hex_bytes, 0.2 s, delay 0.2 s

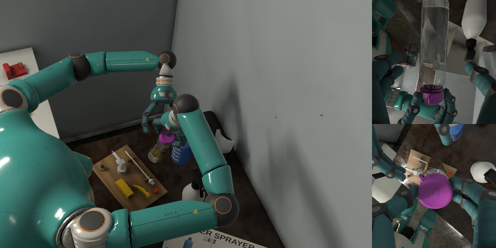R 85 1282 836, -15 97 20, 89 22 -41, 41, tips 0 -29 145, 12 29 146, -12 30 146. L 72 1336 897, 2 57 -82, 98 13 11, 94, tips 0 56 146, 12 -55 147, -12 -55 147. Base. Camera 2300, 9 82 57, 99 -11 0

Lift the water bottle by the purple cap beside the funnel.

800800800800800800CAB8008008008008008008008008008027FC8E18057F77FC4F5800800800800811800800811800800800800
